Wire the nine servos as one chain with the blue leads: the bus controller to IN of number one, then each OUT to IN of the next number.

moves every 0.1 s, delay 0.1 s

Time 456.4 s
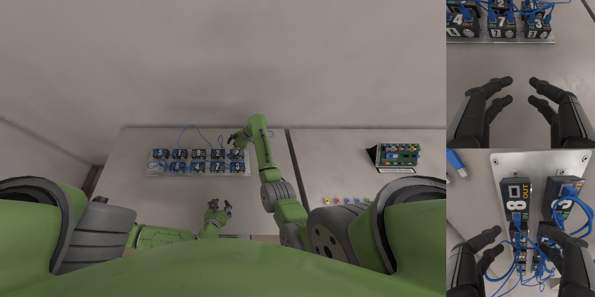C561 R511679349460592501498500400067t519458647i518541647m482546646r482459647e544627271 L495687275520578560598487484027t518521647i518479647m482479647r482521647e407628246 E500560

R505470498m500512498
R506471499m500503500
R506472500m500495502
R506471500m500488503
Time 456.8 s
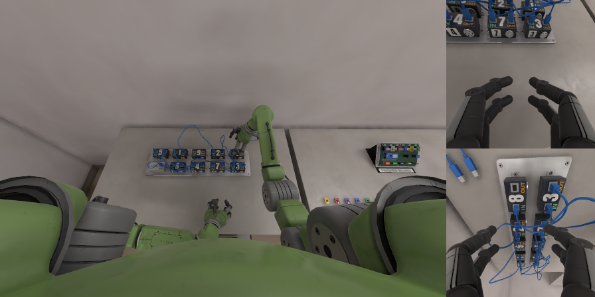C561 R514666349460592501498501400079t519452647i518548647m482563644r482452647e544623272 L496687275520578560598487484027t518521647i518479647m482479647r482521647e408628246 E500560

R507471500m500487503
R507471499
R506471498
R505472499m500497500
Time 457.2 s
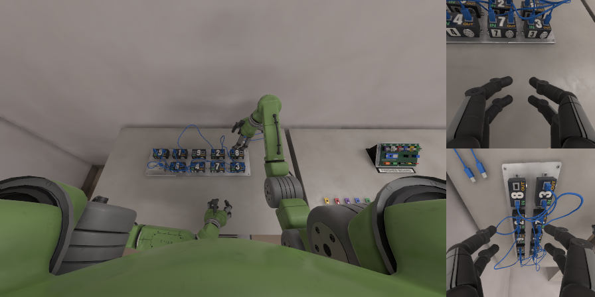C561 R516654349460592501498500400079t519452647i518548647m482550647r482452647e545618274 L496687275520578560598487484027t518521647i518479647m482479647r482521647e408628246 E500560

R505477499
R504483499
R502491499
hold
